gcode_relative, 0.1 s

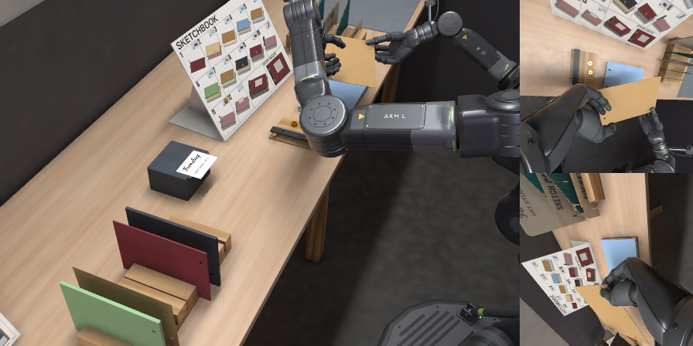R 617 -123 180, 51 85 14, 37 -7 -93, 0, tips 14 43 124, 19 55 126, 4 52 124, -12 48 121, -28 51 109. L 554 84 258, -12 -93 -35, -36 -29 89, 24, tips 15 -27 124, 21 -66 125, 4 -66 125, -13 -67 122, -27 -69 109. Base. Camera -339 1087 1016, 58 -48 -66, -64 -77 0

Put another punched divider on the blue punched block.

T1 G91 G1 X6.0 Y-9.6 Z-13.4 A-1.6 B1.3 C-2.9 S0.0
T2 G91 G1 X-3.8 Y-10.6 Z-11.8 A2.2 B0.4 C-1.3 S24.1
